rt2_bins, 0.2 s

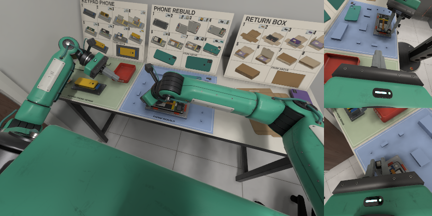R 467 234 61, 21 61 -76, 95 -32 0, 19. L 502 394 98, 6 -82 -57, -100 -8 0, 0. Base. Camera 123 28 534, 54 20 -81, 34 -94 0

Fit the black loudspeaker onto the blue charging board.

0 128 125 129 128 128 99 215 128 128 128 128 128 128 254 128 128 128
